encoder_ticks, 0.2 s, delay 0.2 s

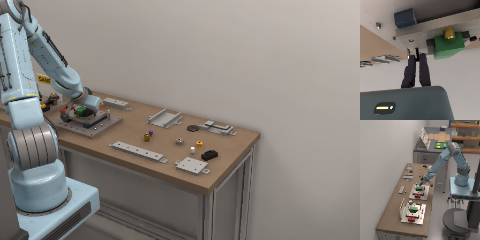R joints -60 35 -38 130 -4 -11 44, 505 189 71, 59 -1 -81, 2 100 0, 8. Torso joints 530. Base. Camera -611 -850 743, 78 45 -43, 50 -87 0
1369,2445,1621,3525,2007,1920,2544,8,530,0,0,2048

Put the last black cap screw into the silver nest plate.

1373,2456,1626,3528,2014,1906,2549,6,530,0,0,2048
